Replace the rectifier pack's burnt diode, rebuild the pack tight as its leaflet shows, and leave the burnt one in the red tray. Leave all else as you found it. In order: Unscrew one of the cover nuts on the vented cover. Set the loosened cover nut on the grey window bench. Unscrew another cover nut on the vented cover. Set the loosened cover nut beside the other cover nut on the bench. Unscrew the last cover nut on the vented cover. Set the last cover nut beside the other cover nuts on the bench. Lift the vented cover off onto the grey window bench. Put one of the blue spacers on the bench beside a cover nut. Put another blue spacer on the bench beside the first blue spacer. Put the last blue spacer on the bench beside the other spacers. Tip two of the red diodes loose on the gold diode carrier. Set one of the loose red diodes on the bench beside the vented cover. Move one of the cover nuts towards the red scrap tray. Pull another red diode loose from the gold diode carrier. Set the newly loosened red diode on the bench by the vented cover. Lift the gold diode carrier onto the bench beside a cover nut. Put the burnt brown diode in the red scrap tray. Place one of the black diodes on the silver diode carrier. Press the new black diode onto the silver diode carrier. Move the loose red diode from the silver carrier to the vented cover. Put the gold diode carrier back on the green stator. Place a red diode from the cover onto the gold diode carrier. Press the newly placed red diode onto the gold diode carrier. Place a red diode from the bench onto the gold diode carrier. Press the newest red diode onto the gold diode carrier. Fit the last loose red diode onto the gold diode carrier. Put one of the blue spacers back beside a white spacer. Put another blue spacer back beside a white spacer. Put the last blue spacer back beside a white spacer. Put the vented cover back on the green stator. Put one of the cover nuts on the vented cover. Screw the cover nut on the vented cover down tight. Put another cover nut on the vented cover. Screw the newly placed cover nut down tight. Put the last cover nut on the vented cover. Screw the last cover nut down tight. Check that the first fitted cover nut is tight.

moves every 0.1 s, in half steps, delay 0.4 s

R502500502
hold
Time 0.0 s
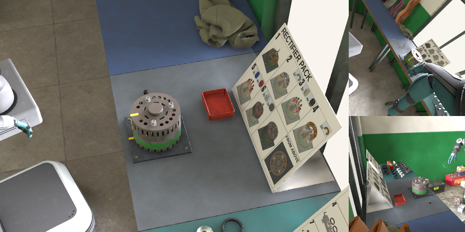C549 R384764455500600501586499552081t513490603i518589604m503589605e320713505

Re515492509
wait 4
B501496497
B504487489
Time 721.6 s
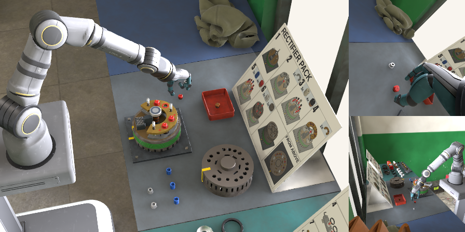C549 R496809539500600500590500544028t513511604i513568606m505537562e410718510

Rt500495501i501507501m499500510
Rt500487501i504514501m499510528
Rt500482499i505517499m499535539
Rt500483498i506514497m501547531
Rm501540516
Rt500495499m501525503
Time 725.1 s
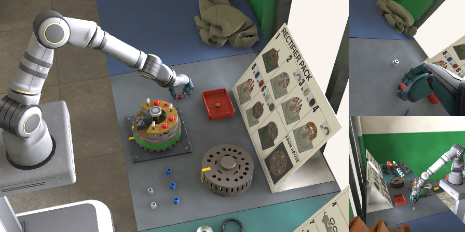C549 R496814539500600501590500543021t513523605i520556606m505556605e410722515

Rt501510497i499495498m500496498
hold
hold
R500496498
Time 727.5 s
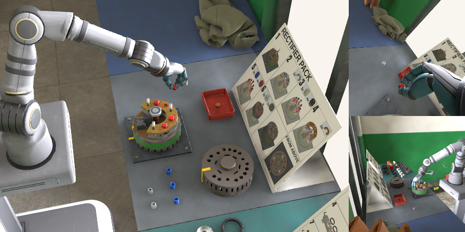C549 R491791528500600501590500544008t513529604i520550605m505550605e397713509

R489490467
R489494469
R489498471
R491502473
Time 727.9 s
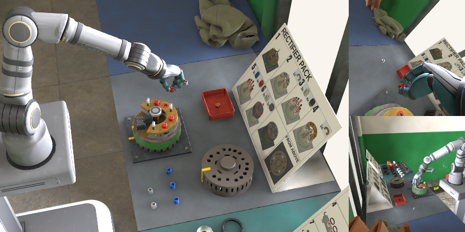C549 R489787522500600501589499546008t513529604i520550605m505550605e394709502

R492504477
R492508477
R494508479
R496510480
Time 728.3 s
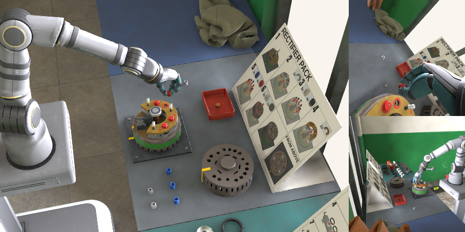C549 R487786517500600501588499547008t513529604i520550605m505550605e393708499

R499508486
hold
R500502498
hold
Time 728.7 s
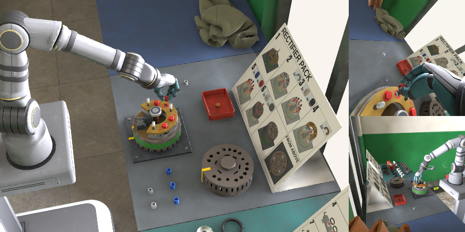C549 R485788512500600501588499547008t513529604i520550605m505550605e392707495

hold
hold
R500500498
R500502498
R500504496
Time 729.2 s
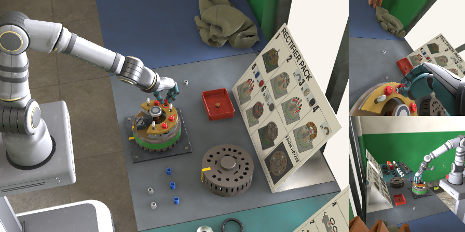C549 R485789511500600501588499547008t513529604i520550605m505550605e392707494

R502506496
R502506496
R502506498t499508498
hold
R502504500
R502504498
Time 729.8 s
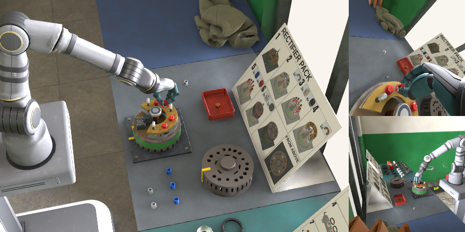C549 R485790510500600501588500547008t513529604i520550605m505550605e393707494

R500506498
Rt501508497i500496499
R500506500
hold
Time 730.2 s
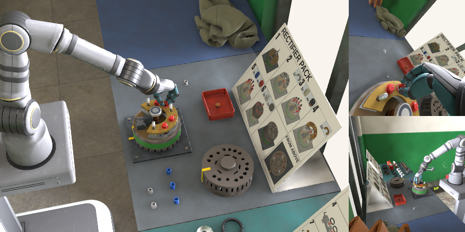C549 R485790510500600501588499547008t512529604i519550605m505550605e393707495

R502504500498500502500
hold
hold
R500504498500500500500
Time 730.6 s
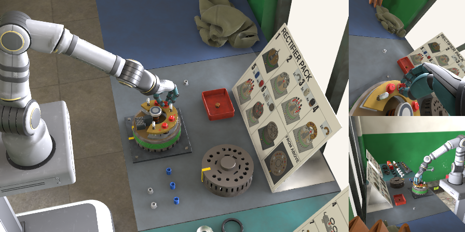C549 R485791510500600501588499547007t512530604i520550605m505550605e393707495

hold
hold
R502504500t502511497i498493498m500495498
R502506500498500500500t504524490i497487495m499489495
